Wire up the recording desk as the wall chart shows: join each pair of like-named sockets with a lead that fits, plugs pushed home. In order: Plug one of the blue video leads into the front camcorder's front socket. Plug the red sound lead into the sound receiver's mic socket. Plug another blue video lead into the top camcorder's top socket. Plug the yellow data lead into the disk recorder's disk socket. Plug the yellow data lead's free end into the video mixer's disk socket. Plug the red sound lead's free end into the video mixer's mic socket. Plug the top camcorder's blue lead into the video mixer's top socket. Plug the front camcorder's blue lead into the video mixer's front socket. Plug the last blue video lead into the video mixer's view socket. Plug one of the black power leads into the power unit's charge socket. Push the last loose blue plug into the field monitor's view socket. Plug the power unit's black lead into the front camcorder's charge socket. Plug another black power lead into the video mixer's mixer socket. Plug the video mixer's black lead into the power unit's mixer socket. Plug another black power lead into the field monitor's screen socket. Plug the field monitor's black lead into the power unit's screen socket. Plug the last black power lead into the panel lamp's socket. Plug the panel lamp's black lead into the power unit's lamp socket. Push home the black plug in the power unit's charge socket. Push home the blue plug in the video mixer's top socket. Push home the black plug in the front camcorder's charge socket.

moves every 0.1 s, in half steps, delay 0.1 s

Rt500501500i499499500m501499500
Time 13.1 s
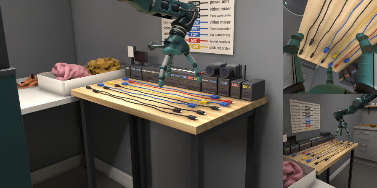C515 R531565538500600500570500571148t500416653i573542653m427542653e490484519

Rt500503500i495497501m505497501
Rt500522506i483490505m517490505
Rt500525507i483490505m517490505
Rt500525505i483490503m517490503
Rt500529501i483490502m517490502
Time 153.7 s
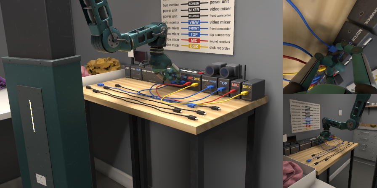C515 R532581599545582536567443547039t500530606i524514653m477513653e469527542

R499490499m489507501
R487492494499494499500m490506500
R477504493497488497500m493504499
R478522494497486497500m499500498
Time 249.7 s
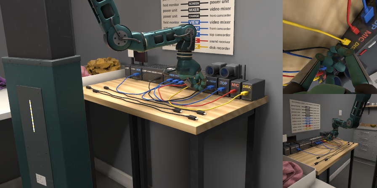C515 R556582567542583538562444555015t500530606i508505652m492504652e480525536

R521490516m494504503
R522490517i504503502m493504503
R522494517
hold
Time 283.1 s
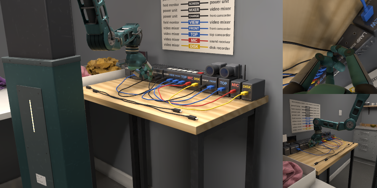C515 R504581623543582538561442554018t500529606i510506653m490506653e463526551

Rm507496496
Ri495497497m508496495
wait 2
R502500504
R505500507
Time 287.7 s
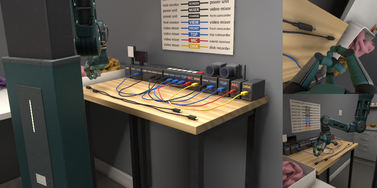C515 R440577618465582545450443565015t500528604i508505652m491505652e453529537

R487528499500490500500t500501502
R499518499
Rt500499498
hold
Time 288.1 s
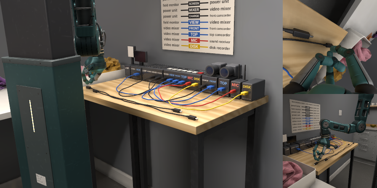C515 R437582617462582542445443561016t500529606i508505652m491505652e452529538

hold
Ri507504500m493504500
hold
Rt500501501
hold
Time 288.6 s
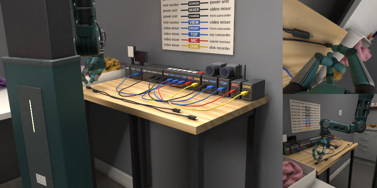C515 R437582617462582543445443561023t500528604i514508652m486508652e452529538

Rt500501502
Rt500500502
hold
Rt500500501
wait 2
R500512500
R500524500
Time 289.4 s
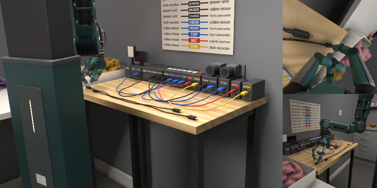C515 R437582617462582543445443561027t500530607i515509652m484509653e452529538

R500528500
R500524500
R500516500
hold
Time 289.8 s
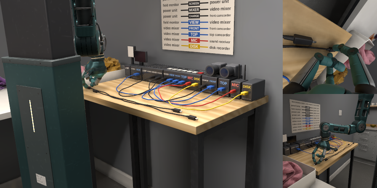C515 R437587617462582543445443561027t500530607i515509652m484509653e452529538

R500502500
hold
hold
hold
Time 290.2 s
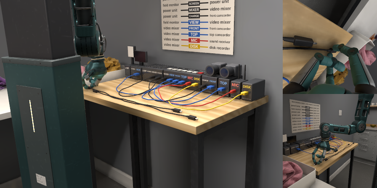C515 R437588617462582543445443561027t500530607i515509652m484509653e452529538

Ri494496500m507496500
hold
hold
Ri493496499m507496499
Ri490494498m511494497
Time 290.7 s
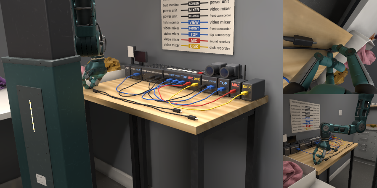C515 R437588618462582543445443561022t500530607i513507654m487507654e452529538

Ri490494497m512493496
Ri487492494m514492492
Ri486492492m514492492
Rm513493493
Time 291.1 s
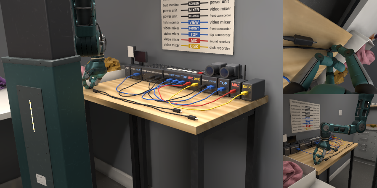C515 R437587617462582543445443561021t500530607i512507655m488507655e452529538

Ri487493493m513493493
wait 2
R500486500
R503466503500506500500
R513454509500520500500
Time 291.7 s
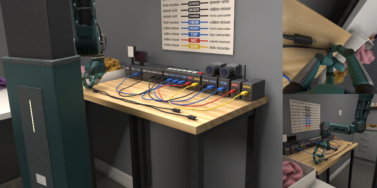C515 R437585617462582543446443561021t500530607i512507655m488507655e452529538

R525454517500536500500
R537464530500548500500
R546478538500554500500
R546490541499556501500
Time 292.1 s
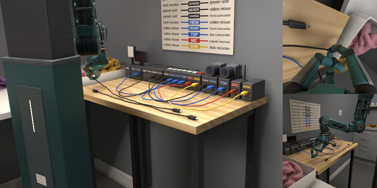C515 R442577621473582551461443572021t500530607i512507655m488507655e452529540

R543494538500556500500
R540498536500556500500
R539498534500556500500
R539498537500556500500
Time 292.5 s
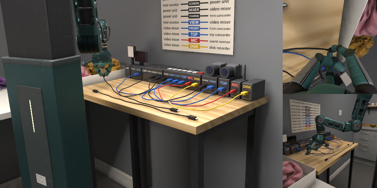C515 R452576630495582557494443582021t500529607i512507655m488507655e453528546

R541498541500556500500
R541500544500558500500
R541502544500558500500
R544504544500554500500
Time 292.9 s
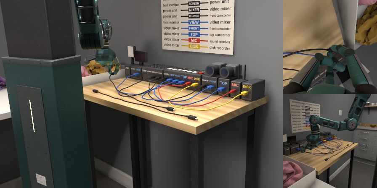C515 R463576639522582553532443576021t500530607i512507655m488507655e453525555

R547506544500550500500
R544510541500544500500
R538514536500536500500
R530516529500524500500
